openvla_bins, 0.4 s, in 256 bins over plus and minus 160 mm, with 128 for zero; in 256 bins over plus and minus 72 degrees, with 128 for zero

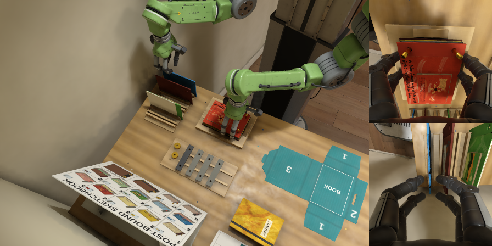R -61 -223 1089, 9 45 89, -48 80 -35, 20, tips 19 -18 147, 18 17 146, -18 18 146, -18 -18 146. L 193 -5 1086, 9 47 88, -48 79 -38, 103, tips 18 61 147, 18 -58 147, -18 -58 147, -18 60 147. Base. Camera 1014, -9 -45 -89

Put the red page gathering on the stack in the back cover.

128 128 128 128 128 128 40 128 128 128 128 128 128 128 128 128 128 128 128 128 128 129 128 128 128 181 128 138 127 128 113 128 128 112 128 128 144 127 128 128 128
